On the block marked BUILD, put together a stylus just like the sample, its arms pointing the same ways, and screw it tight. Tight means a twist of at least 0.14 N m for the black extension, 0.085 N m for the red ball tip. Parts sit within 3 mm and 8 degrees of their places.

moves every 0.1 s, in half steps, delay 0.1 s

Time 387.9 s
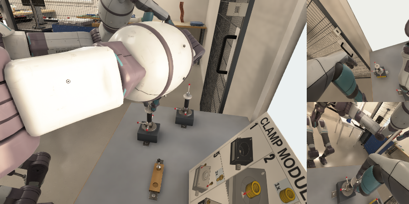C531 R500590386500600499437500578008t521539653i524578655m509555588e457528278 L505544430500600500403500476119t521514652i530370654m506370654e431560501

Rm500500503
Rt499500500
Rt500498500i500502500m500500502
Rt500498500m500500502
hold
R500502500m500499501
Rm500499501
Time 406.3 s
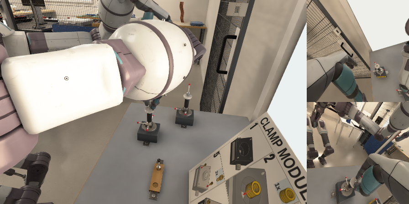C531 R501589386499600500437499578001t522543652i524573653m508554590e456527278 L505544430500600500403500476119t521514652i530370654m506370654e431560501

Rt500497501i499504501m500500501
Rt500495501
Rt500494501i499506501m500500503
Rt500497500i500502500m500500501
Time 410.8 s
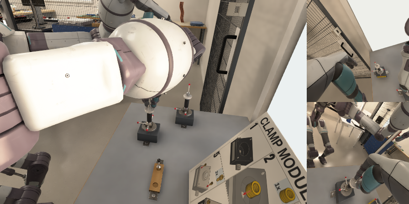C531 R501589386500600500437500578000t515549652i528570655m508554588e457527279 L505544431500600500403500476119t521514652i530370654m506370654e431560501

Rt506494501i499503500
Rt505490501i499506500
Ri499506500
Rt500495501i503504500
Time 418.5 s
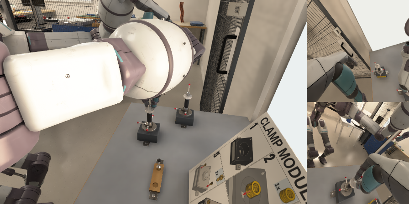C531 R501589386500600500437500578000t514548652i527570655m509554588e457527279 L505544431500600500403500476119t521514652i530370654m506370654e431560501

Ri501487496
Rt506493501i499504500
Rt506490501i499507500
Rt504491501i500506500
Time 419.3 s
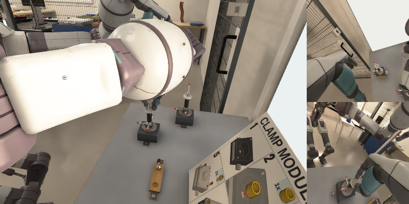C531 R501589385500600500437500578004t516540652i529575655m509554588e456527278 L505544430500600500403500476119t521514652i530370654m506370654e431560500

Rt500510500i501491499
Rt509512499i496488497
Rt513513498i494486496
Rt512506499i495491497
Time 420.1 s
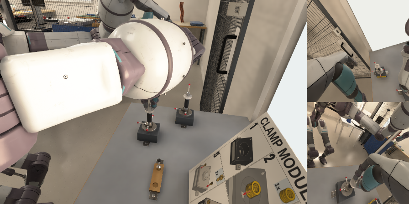C531 R501589386500600500437500578000t512549652i532568655m509554588e456527278 L505544430500600500403500476119t521514652i530370654m506370654e431560501

Rt514510496i496488495
Ri497488495
Rt513511496i498487495
hold
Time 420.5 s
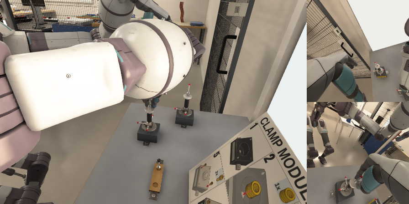C531 R501589386500600500437500578000t515549651i526570655m509554588e457527279 L505544431500600500403500476119t521514652i530370654m506370654e431560501

Rt507494501i498503500
Rt507491501i499506500
Rt506491501i499506500
Rt499496500i503503500
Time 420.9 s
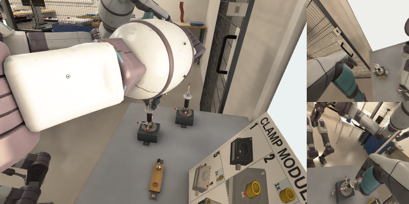C531 R501589386500600500437500578002t520542652i524574655m509554588e457527279 L505544430500600500403500476119t521514652i530370654m506370654e431560501

Rt491501500i508499500
Rt487506500i512495500
Rt489508500i510493500
Rt497509500i504492499
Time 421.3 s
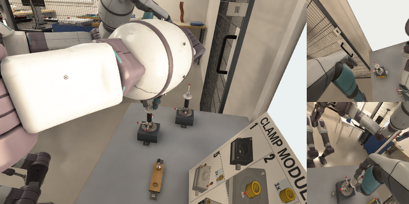C531 R501589386500600500437500578000t511543652i534573655m509554588e456527278 L505544430500600500403500476119t521514652i530370654m506370654e431560501

Rt505511499i497490497
Rt511513498i494487496
Rt513507499i495490497
Ri496491497
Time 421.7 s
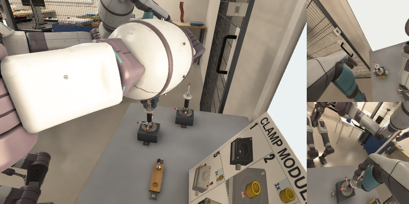C531 R501589386500600500437500578000t511551652i534567655m509554588e456527278 L505544430500600500403500476119t521514652i530370654m506370654e431560501

Rt512507498
Rt512508498i496490496
Rt513509497i496490495
Rt514510497i496489495
Rt514510496i496488495
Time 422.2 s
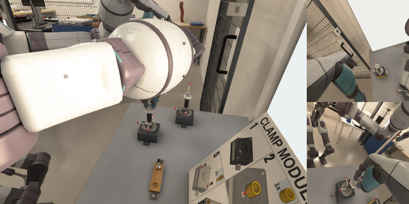C531 R501589386500600500437500578000t512549652i532569655m509554588e456527279 L505544430500600500403500476119t521514652i530370654m506370654e431560501

Rt514511496
hold
Rt507495501i498502500
Rt507492501i499505500
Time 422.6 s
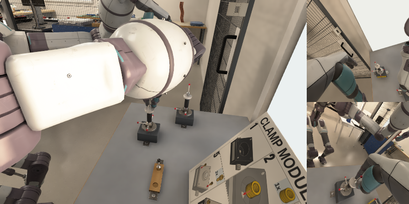C531 R501589387500600500437500578000t516549651i525570655m509554588e457527279 L505544431500600500403500476119t521514652i530370654m506370654e431560501

Rt506491501i499506500
Rt501495500i501504500
Rt493499500i506500500
Rt488504500i511496500
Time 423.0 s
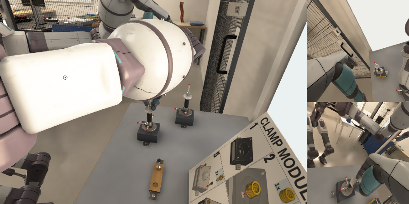C531 R501589385500600500437500578005t521540652i524576655m509554588e456527278 L505544430500600500403500476119t521514652i530370654m506370654e431560500

Rt488508500i512493500
Rt493509500i506493500
Rt502510499i499491498
Rt510512498i495488496
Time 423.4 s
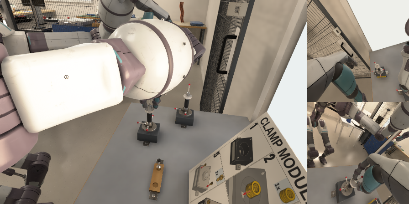C531 R501589386500600500437500578000t508546653i537570655m509554588e456527278 L505544430500600500403500476119t521514652i530370654m506370654e431560501

Rt512512498i494486496
Rt512506499i495491497
Rt512506499
Rt513507498
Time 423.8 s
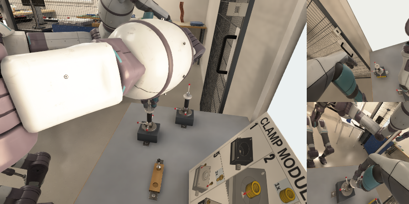C531 R501589386500600500437500578000t511551652i533567656m509554588e456527278 L505544430500600500403500476119t521514652i530370654m506370654e431560501

Rt513509497i496490495
Rt514509497i496489495
Rt514510496
Ri498487495
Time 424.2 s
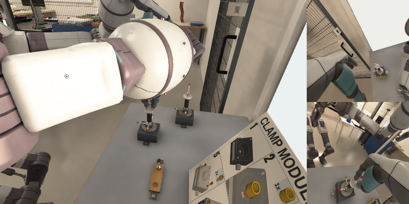C531 R501589386500600500437500578000t513549652i529570655m509554588e457527279 L505544430500600500403500476119t521514652i530370654m506370654e431560501

Rt513511496
hold
Rt507493501i498504500
Rt507490501i499507500
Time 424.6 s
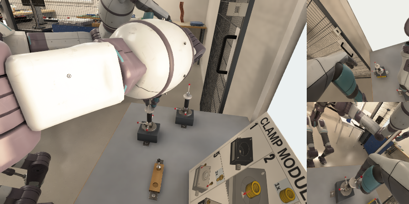C531 R501589387500600500437500578000t516549651i525570655m509554588e457527279 L505544431500600500403500476119t521514652i530370654m506370654e431560501

Rt505491501
Rt498497501i504502500
Rt490502500i509498500
Rt487506500i511494500
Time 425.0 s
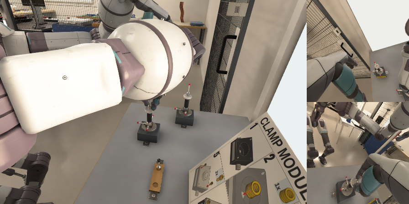C531 R501589385500600500437500578005t520540652i525576655m509554588e456527278 L505544430500600500403500476119t521514652i530370654m506370654e431560500

Rt491508500i509493500
Rt498509500i502492499
Rt507511499i497489497
Rt512513498i494486496
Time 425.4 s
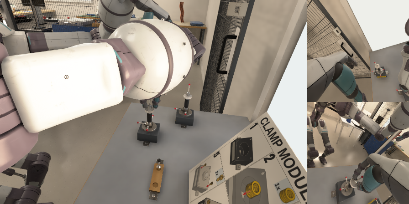C531 R501589386500600500437500578000t508547653i537569655m509554588e456527278 L505544430500600500403500476119t521514652i530370654m506370654e431560501

Rt513507499i495491497
hold
hold
Rt512508498i497490496
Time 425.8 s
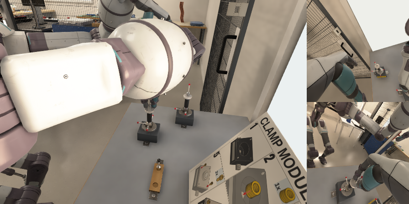C531 R501589386500600500437500578000t512549653i533568655m509554588e456527278 L505544430500600500403500476119t521514652i530370654m506370654e431560501

Rt512509497i496490495
Rt513509496i496489495
hold
Rt513510496i498488495
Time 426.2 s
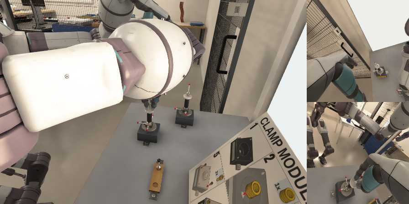C531 R501589386500600500437500578000t513549652i529570655m509554588e457527279 L505544430500600500403500476119t521514652i530370654m506370654e431560501

hold
Rt504496501i499502500
Rt503493501i500505500
Rt502492501i501505500
Rt499496501i503502500
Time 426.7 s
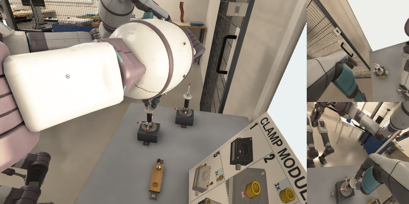C531 R501589386500600500437500578000t515545652i527573655m509554588e457527279 L505544430500600500403500476119t521514652i530370654m506370654e431560501

Rt495501500i506499500
Rt492505500i508496500
Rt492506500i507494500
Rt497507500i503493500
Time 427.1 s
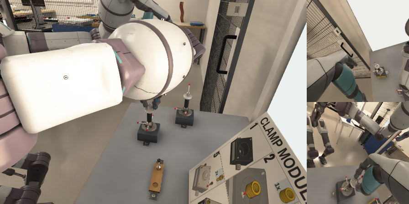C531 R501589386500600500437500578001t511543652i533573655m509554588e456527278 L505544430500600500403500476119t521514652i530370654m506370654e431560501

Rt505509499i498491498
Rt511512498i494487496
Rt512512498i494487495
Rt512506499i496491497
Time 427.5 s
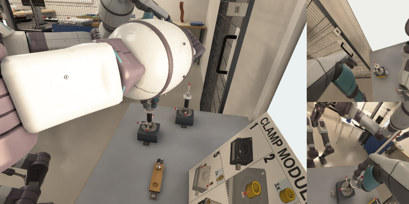C531 R501589386500600500437500578000t511551652i535567655m509554588e456527278 L505544430500600500403500476119t521514652i530370654m506370654e431560501

Ri497492497
Ri497491497
hold
Rt512508498i497490496
Ri497490496
hold
Ri497490496
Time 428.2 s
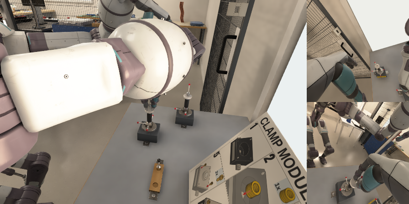C531 R501589386500600500437500578000t512549652i532568656m509554588e456527279 L505544430500600500403500476119t521514652i530370654m506370654e431560501

hold
Rt500496500i501501499
Rt498494500i504503499
Rt497495500
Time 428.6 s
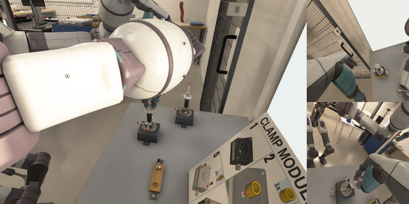C531 R501589386500600500437500578000t512548652i531570655m509554588e457527279 L505544430500600500403500476119t521514652i530370654m506370654e431560501

Rt497498501i503500500
Rt496502500i503498500
Rt497504500i503497500
Rt499504500i502496500
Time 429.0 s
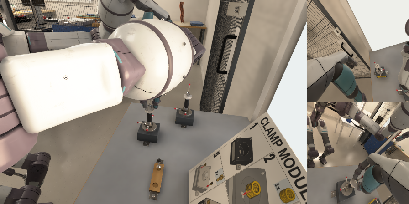C531 R501589386500600500437500578000t508545652i536571655m509554588e456527278 L505544430500600500403500476119t521514652i530370654m506370654e431560501

Rt504506500i498494499
Rt510510499i495489497
Rt512512498i493487496
Rt512507499i495491497
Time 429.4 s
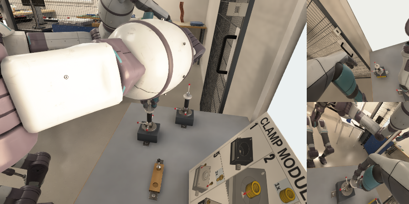C531 R501589386500600500437500578000t510550653i536567655m509554588e456527278 L505544430500600500403500476119t521514652i530370654m506370654e431560501

Rt512506499i497492497
hold
hold
Ri497491497
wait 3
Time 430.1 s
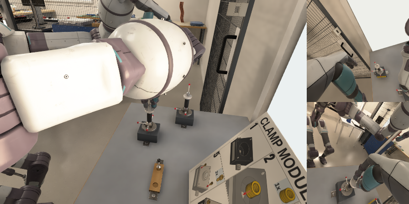C531 R501589386500600500437500578000t512549653i532569656m509554588e456527279 L505544430500600500403500476119t521514652i530370654m506370654e431560501

Ri498491496
Rt508510497i499488495
Rt502504499i501495497
Rt497498500i504501499
Rt497496501i503503500
Rt500493500i499504500
Rt506492500i494506500
